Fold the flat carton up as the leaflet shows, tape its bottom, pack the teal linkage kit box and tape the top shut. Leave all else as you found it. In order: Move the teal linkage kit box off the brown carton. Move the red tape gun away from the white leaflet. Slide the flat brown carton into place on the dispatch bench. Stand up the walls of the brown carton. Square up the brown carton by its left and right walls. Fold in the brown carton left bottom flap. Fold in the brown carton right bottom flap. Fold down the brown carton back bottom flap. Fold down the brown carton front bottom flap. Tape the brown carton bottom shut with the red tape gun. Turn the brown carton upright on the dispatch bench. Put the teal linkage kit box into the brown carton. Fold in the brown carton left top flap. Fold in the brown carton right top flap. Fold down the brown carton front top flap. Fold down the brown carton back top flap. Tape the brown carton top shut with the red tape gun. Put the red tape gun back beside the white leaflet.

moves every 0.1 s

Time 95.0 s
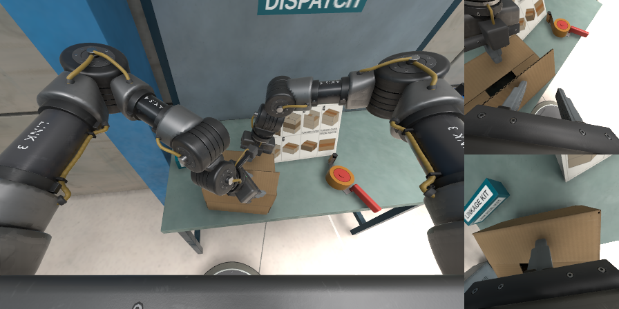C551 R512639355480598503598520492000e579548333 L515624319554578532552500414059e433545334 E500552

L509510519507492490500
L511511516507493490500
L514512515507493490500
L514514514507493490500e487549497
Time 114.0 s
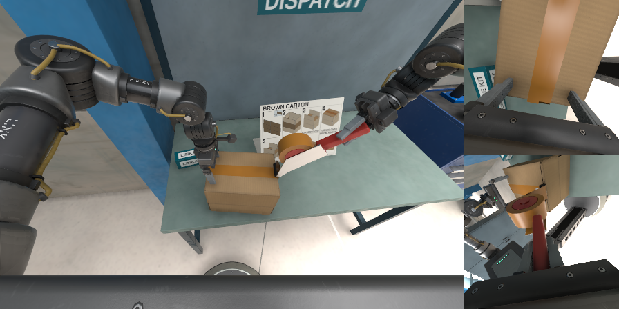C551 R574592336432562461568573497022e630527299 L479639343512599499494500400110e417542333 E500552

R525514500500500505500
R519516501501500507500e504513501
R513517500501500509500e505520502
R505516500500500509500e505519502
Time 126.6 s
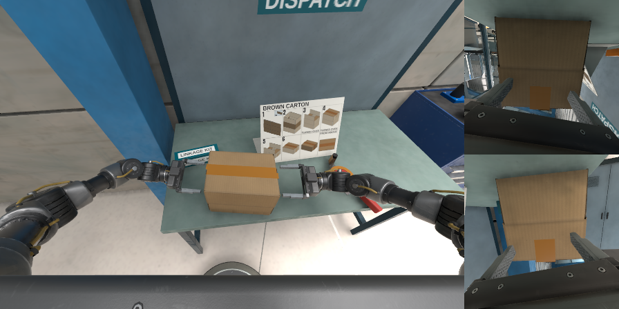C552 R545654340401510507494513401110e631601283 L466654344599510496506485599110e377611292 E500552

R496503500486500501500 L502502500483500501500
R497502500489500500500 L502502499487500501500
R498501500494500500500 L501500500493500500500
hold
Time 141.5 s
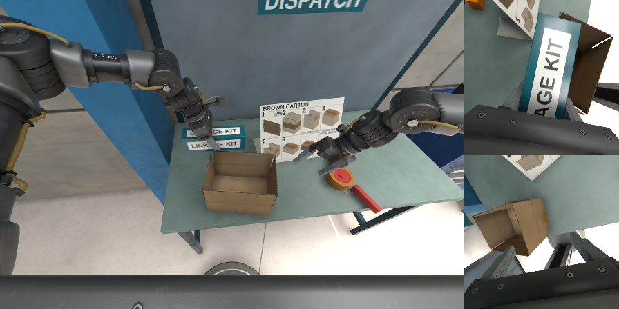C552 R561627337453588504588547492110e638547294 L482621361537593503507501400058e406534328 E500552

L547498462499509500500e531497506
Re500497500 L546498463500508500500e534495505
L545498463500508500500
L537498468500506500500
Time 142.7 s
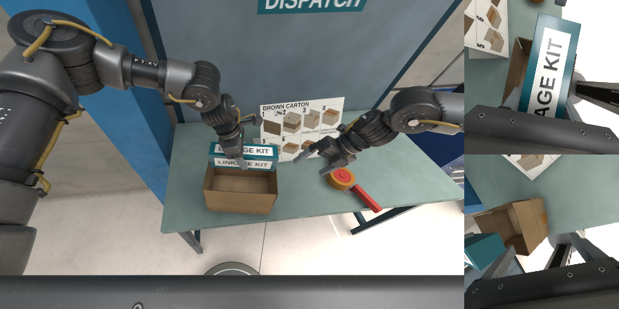C552 R561627337453588504588547492110e638545295 L507623341537593497491500400058e425534332 E500552

L499538500
L499541500
L498544500
L500544499
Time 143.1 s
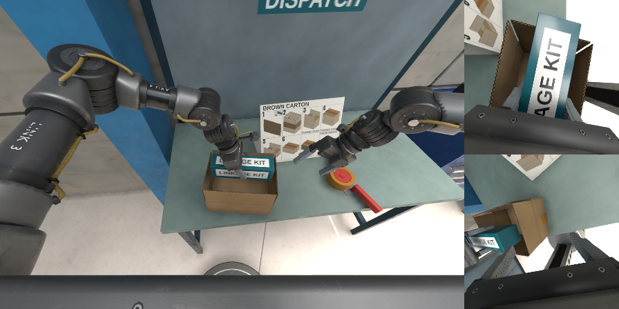C552 R561627337453588504588547492110e638545294 L507640341538593497491500400058e426546333 E500552

L500544499
L500545499e509530501
L499544500e510531500
L499544500e507532498
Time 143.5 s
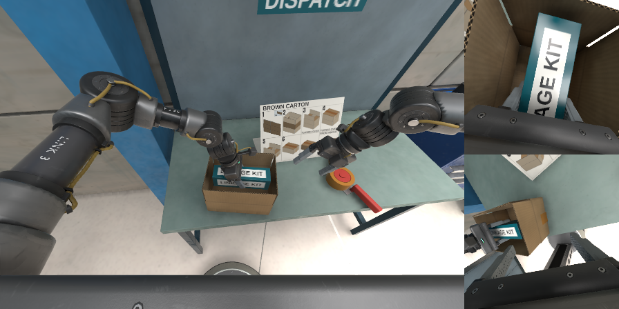C552 R561627337453588504588547492110e638546294 L507658341537593497491500400058e429559334 E500552

L499544499e507534497
L499544499
L500539500
L500535500
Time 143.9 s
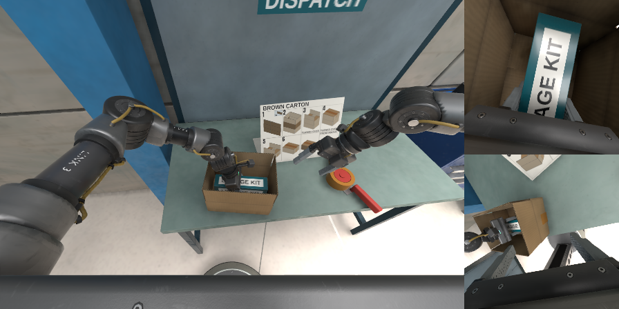C552 R561627337453588504588547492110e638545294 L507675341538593497491500400058e432572332 E500552

L499525500
L499518499500500500527
hold
hold
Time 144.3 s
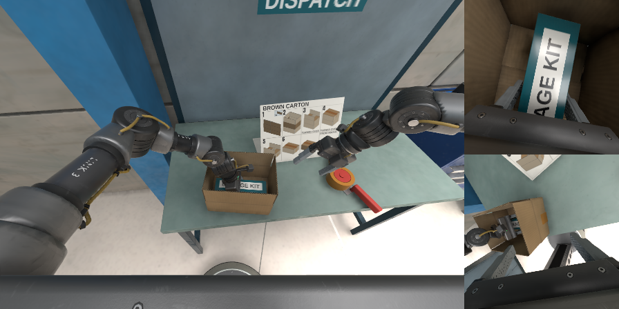C552 R561627337453588504588547492110e638545294 L507681341538593497491500400081e434578331 E500552

L499500499
hold
hold
L500489500
L500476500
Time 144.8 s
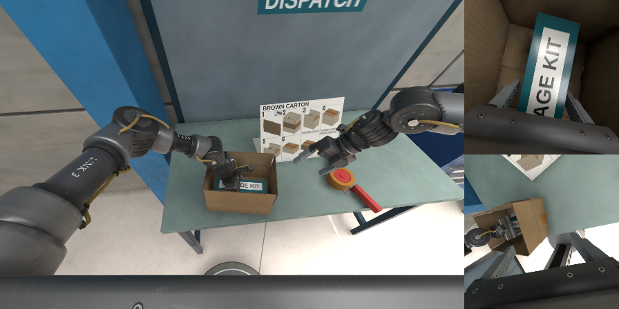C552 R561627337453588504588547492110e638545294 L507681341538593497491500400085e433577331 E500552

L500460500
L500452500
L499446500
L500445500
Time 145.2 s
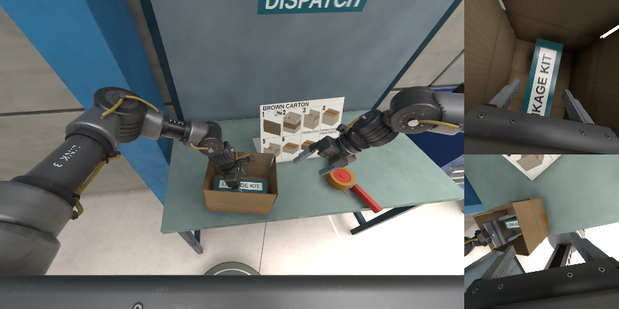C552 R561627337453588504588547492110e638545295 L507663342538593497491500400085e429565333 E500552

L500446499
L500446499e494456501
L500446500e495457499
L500449500
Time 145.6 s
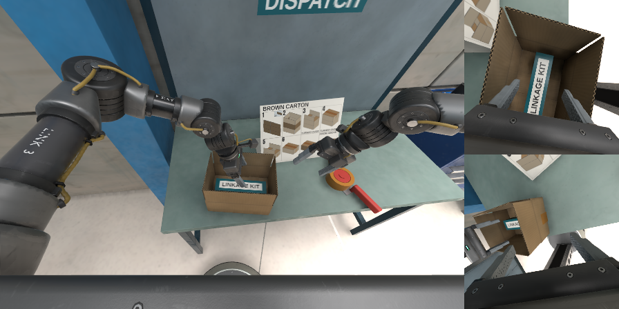C552 R561627337453588504588547492110e638546295 L507643341538593497491500400085e427549334 E500551

L500458500
L500468500
L500483500
L500493500
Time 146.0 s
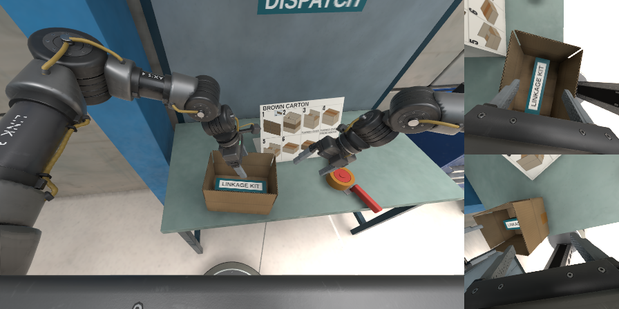C552 R561627337453588504588547492110e638545295 L507629341538593497491500400085e425539333 E500552

hold
hold
L497500500499495501525
L493500500499489502500
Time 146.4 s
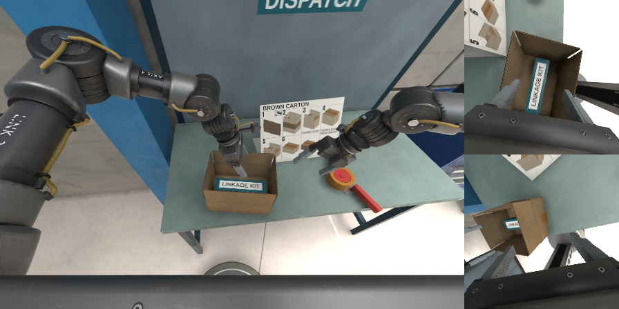C552 R561627337453588504588547492110e638545294 L507629341537593497493500400085e425539332 E500552

L488500499498484503500
L486500499498481503500
L484501500497479503500
L485501500497479503500
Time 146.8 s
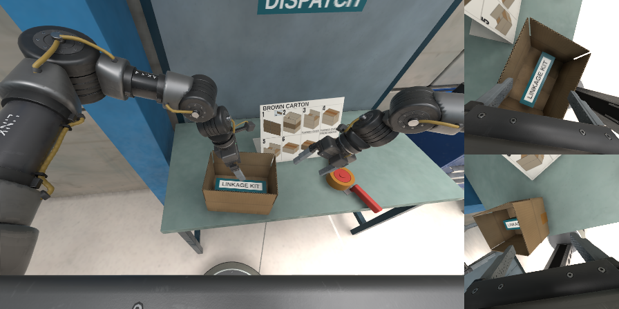C552 R561627337453588504588547492110e638545295 L502629341534594503517497402110e422539332 E500552

L485501500497479504500
L485500499497479504500
L484500499497479504500
R500500500500500500460 L484500499497479503500
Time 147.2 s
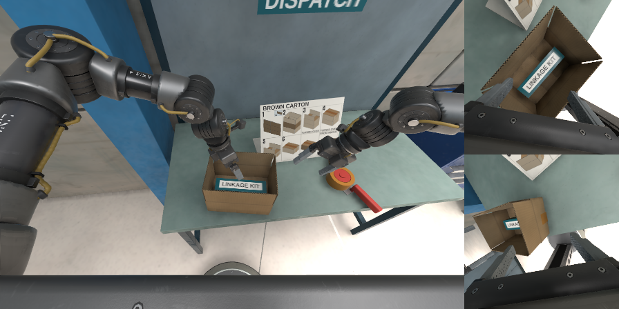C552 R561627337453588504588547492110e638545294 L496629341528596508544494411110e420539332 E500552

R496505499501500502460 L484500499497479503500e498495499
R493511497501500505460 L484501498497479504500e501494499
R492515496501500507460 L484501499497479504500e502494499
R492516496500500507460 L485501498497479504500
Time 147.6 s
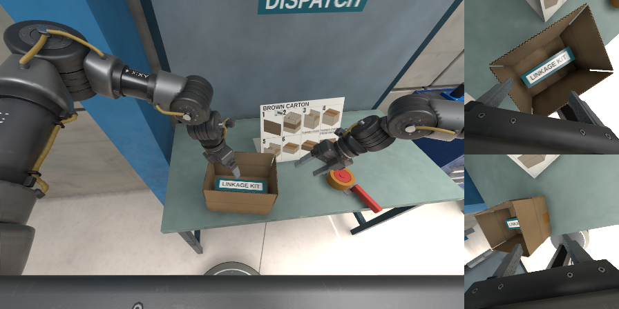C552 R560630336449586504586551493073e639549294 L490630341521597511568494427110e420537332 E500552

R490518496501500508460 L485500499497479504500
R486521495501500510460 L484500498497479504500
R485523494501500511460 L484500499497479504500
R486523495501500510471 L485500498498479503500
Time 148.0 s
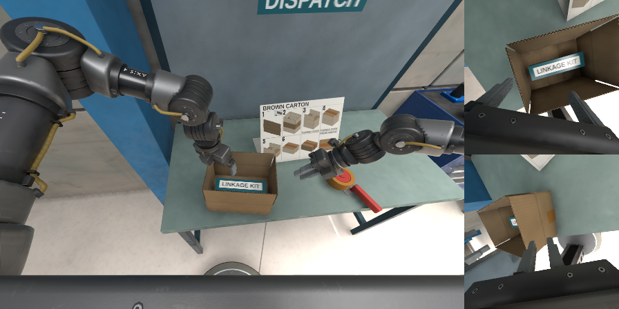C552 R555638334439579505579561493015e639556292 L484630340512599512586495450110e420536331 E500552

R486521496501500508500 L485500498498479503500
R484519497501500507500 L484500498497479504500
R483517498501500506500 L484501498496479504500
R483517499501500505500 L486506498497480504500
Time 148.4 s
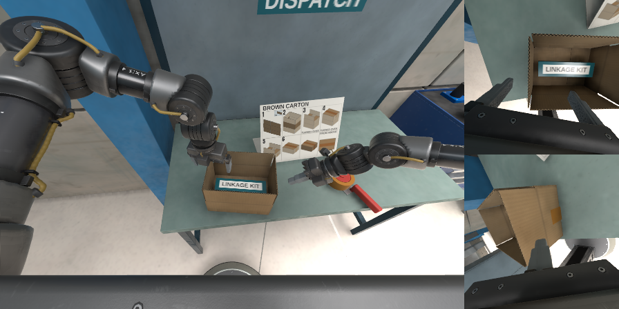C552 R549646333431572506572569494000e638564293 L478630339505599510597498476110e419536331 E500552

R485514500 L493524498498485503500
R487511500 L503540498499490502500
R488508501 L514541497
R487508501 L521528498e524520504
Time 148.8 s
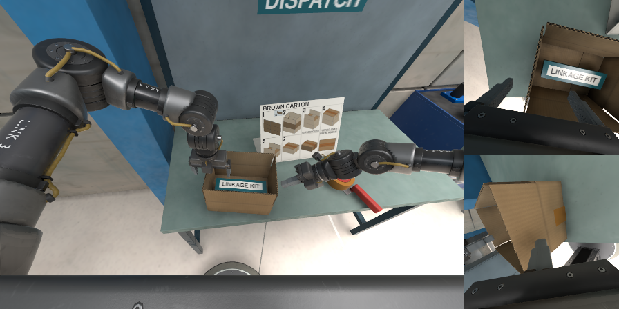C552 R543651333430571506571571494000e636568296 L478642339500600509600500492110e424545333 E500552

R484505501 L526513498e526508502
R483501501 L525504497
R488500500 L516500497
hold
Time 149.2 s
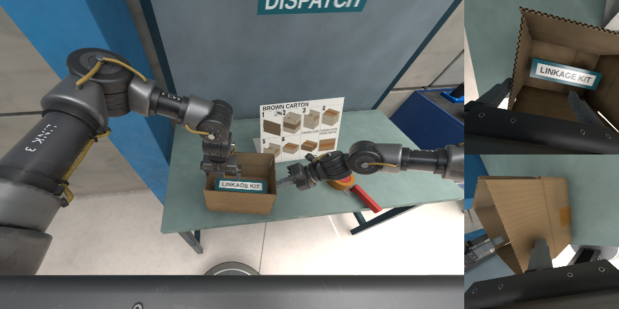C552 R538652334430571506571571494000e632570300 L486645338500600509600501492110e433548334 E500552

R497499500 L501499500
R498499500
hold
hold
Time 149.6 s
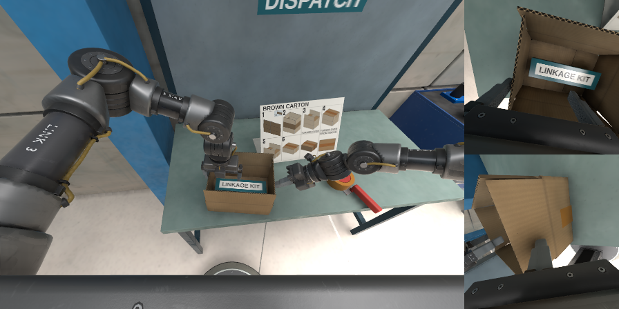C552 R537652334430571506571570494000e632570300 L487645338500600509600501492110e433548334 E500552

R492500501 L512502499
R483502501 L523505498
R474510502e482510517 L527507497
R471518502e478515519 L522509498
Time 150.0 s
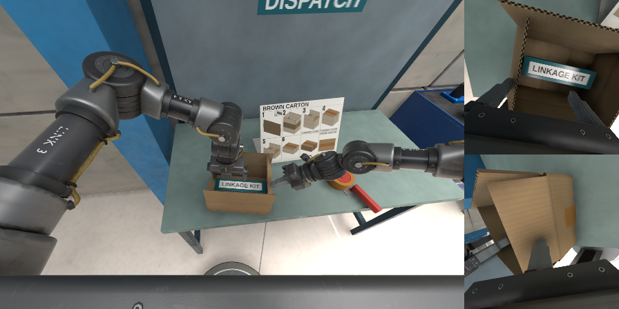C551 R533653334430571506571571494000e629572303 L493647337500600509600501491110e439550334 E500552

R476523502e480517515 L520512498
R484523501 L520517498
R490517500 L521525499
R494511500 L520532499
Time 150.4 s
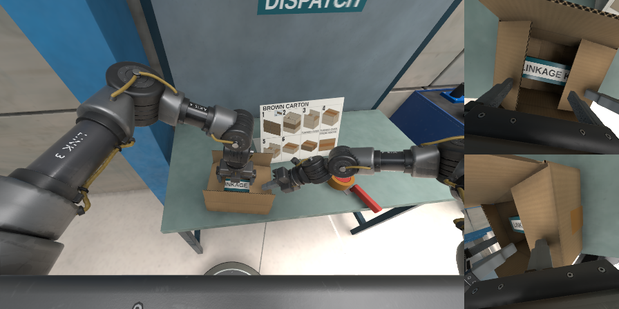C551 R527660335430571506571570495000e623577307 L500653337499600509600501492110e447555333 E500552

R496507500 L514534499
L508531499
L502520500
hold
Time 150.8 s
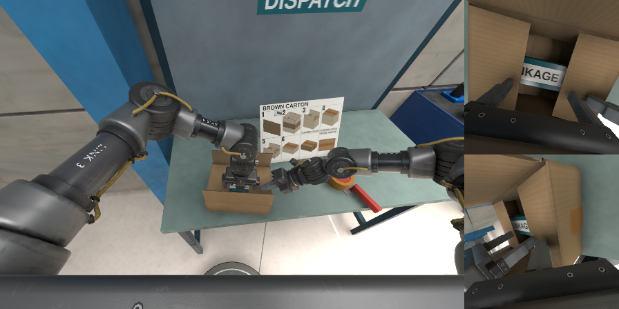C551 R526661335430571506570571495000e622578308 L503664337499600509600501491110e452563331 E500552

hold
hold
hold
R503489502
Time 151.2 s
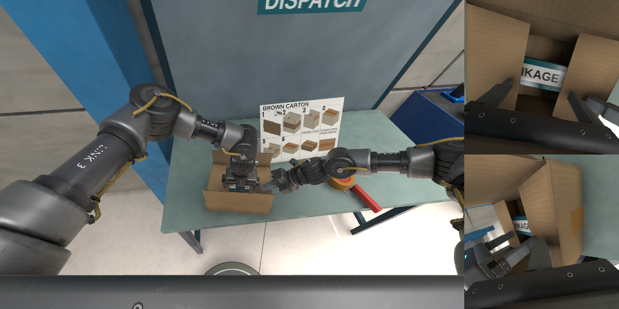C551 R526662335429571506570571495000e622578308 L504664337500600509600501491110e452563331 E500552

R506475505
R508459512
R507452518
R500453530e497467510
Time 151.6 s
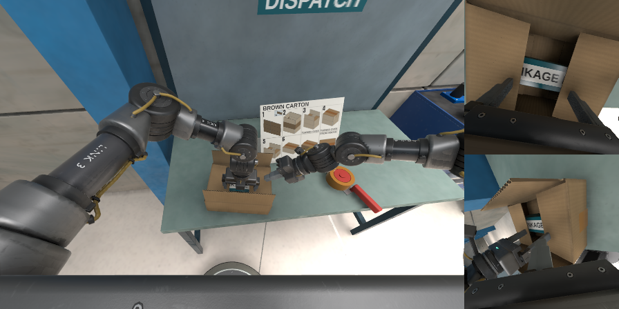C551 R528646340429571506570571495000e626570307 L504664337500600509600501491110e451563331 E500552

R492459540
R485468548501499498500
R481475551504499495500
R478485553509499492500 L500502500
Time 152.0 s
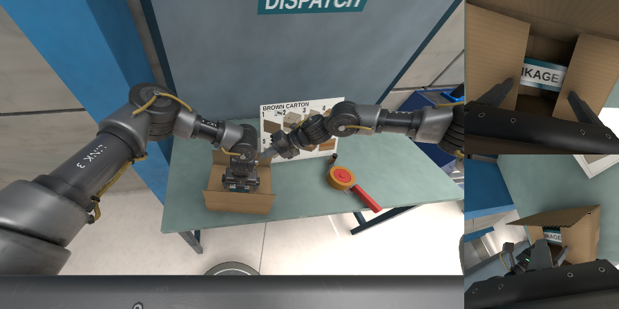C552 R523634358432573508573568498000e618560315 L504664336500600509600500491110e452563331 E500552

R476495553512498489500
R478510547512498488500e453491527
R481521536511499490500
R489522511507500494500
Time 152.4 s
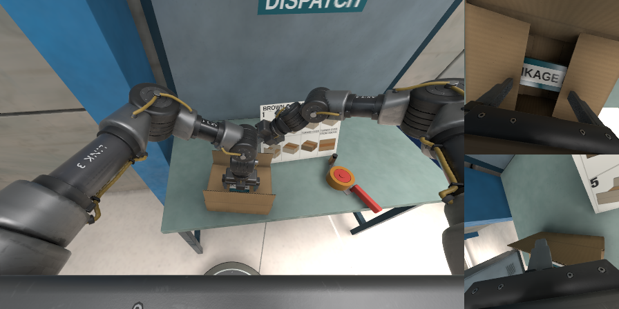C552 R515638374442580518582557509000e601557325 L504664336501600509600500491110e452564331 E500552

R496517486502500498500
R501509469498500500500
R501506464495500500500
R499507466492500500500
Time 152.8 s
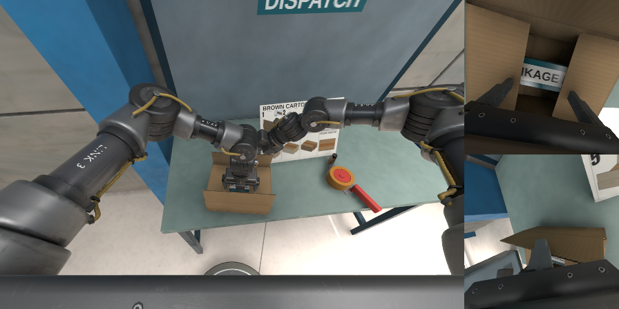C551 R514641364443581515582557507000e602559325 L504664337500600509600500491110e451564331 E500552

R498512469489500500500
R499520474488499500500
R500528478489499500500
R500534485492499500500e492518502
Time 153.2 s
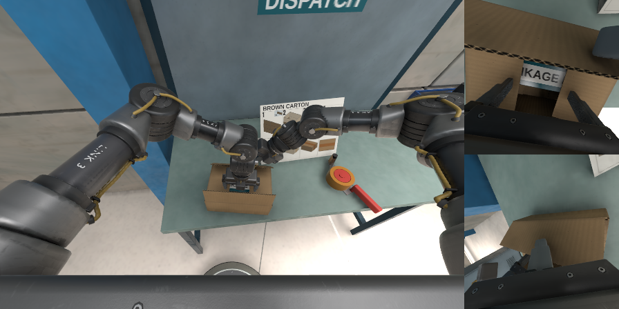C552 R514647356443582506582557500000e603563324 L504664336501600509600500491110e452564331 E500552

R499535491495500500500
R500533498
R501530502 L499500500
R501520504 L500488499
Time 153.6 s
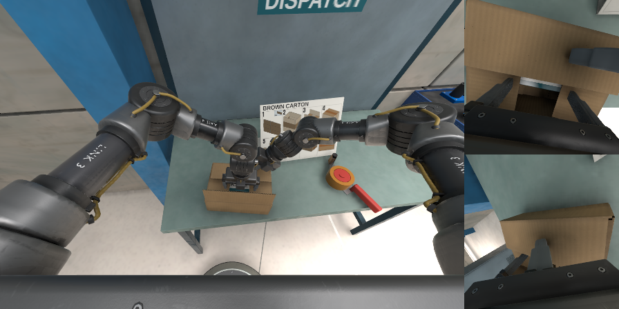C551 R513659354442582501582558497000e600570325 L504663337501600509600500491110e452563332 E500552

L500474498
Re499501500 L500457497e495466503
L499447497500501500460e494456502
R501504502500500496500 L501449492501505499460e495458500
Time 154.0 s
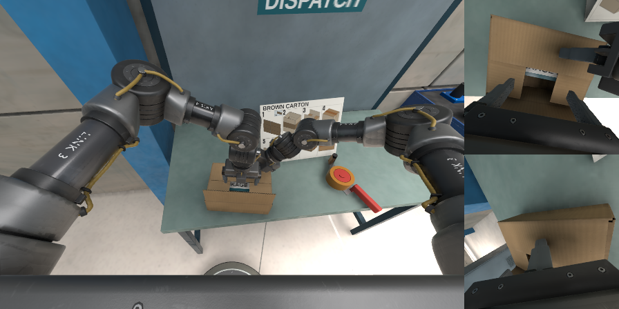C551 R513660354442582502582558497000e599571325 L504647335501600510600500491097e450553332 E500552

R501505502500500492500 L503460487502510498460e495469499
R501505502500500489500 L506476482504516497470
R501506502500500488500 L507487480505519497500
R501506502500500488500 L508495478505520497500
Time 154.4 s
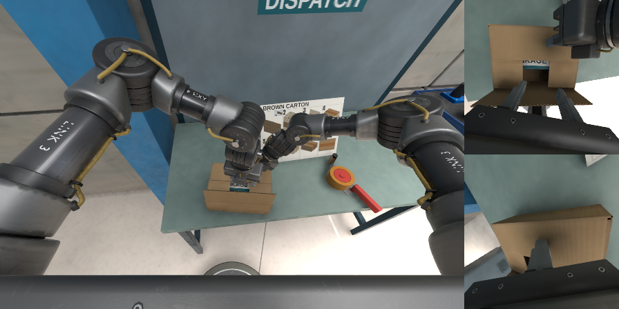C551 R513660354454589501589546497000e594567328 L506638328507599515595497470060e449543332 E500552

R501506502500500489500 L509496478505520496500
R501507502500500489500 L509496479505520496500
R501507502500500489500 L509495478505520496500
R502507502500500488500 L509495478505520496500
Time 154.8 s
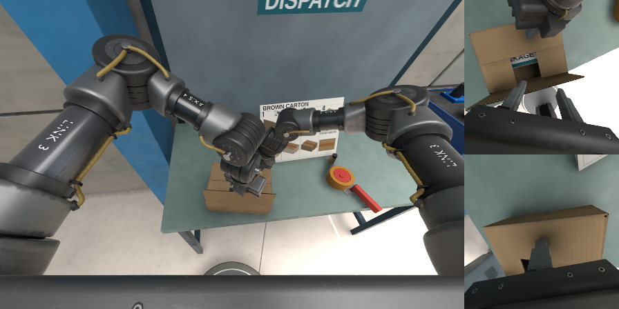C551 R513660354467594501594533497000e586564331 L510636319517597518584496445060e449542332 E500552

R502507502500500488500 L508496478505520496500
R502507502500500489500 L508496478505520496500
R502507502500500491500 L509496478505520496500
R502507502500500494500 L509495478506520496500
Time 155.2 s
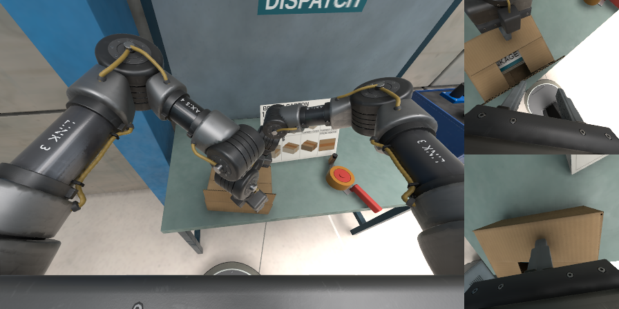C551 R513661354480598501598520497000e577561333 L513634310527594520566497425060e451542331 E500552

L509497478506520496500
L508505478505519497500
L508515481504516497500
L505526494503510497500
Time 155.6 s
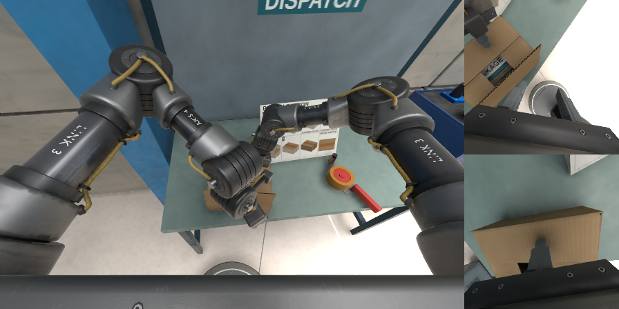C551 R513661355481598501598519497000e575561334 L516637302536592519546500411060e454545331 E500552

L503531509502503497500e489533504
L501524525502498496500
L502511532503496494500
L502503531504495492500
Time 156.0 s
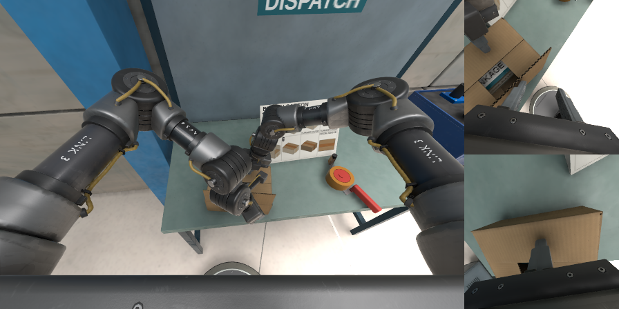C551 R513661354481598501598519497000e575561334 L517645310541588523548500412060e447556333 E500552

L503502526505494490500
L503504524506493490500
L503506524506493490500
L504508524507493490500
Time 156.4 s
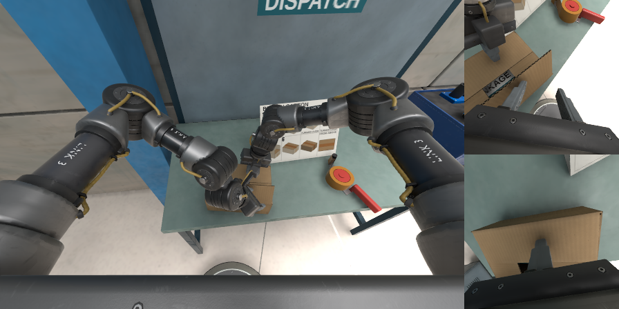C551 R513661355480598501598520497000e575561334 L518646318550580532554500416060e437565334 E500552

L505509522507492490500
L507510519508492490500
L509511518508492490500
L512512516508493490500
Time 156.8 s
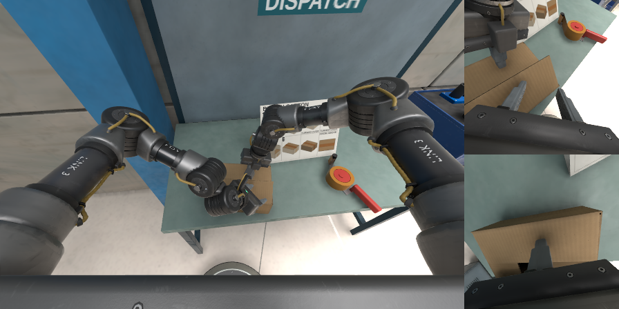C551 R514661355481598501598519497000e575561334 L520650324556569545563501422060e429578331 E500552

L514514515507493490500
L514518517506494492500
L514521520504495493500
L511518524502498495500
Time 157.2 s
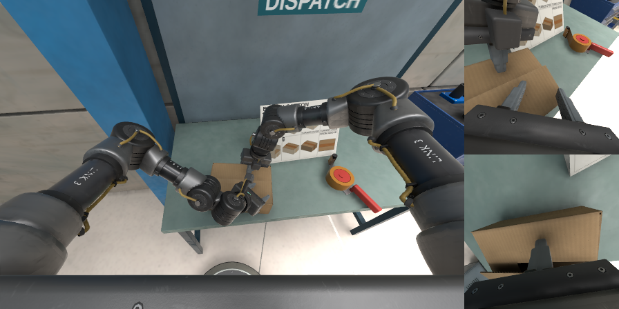C551 R514661355481598502598519497000e575561334 L524656330557560555569501428060e429588328 E500552

L507512528501500497500
L503509530
L501509527
L501510519
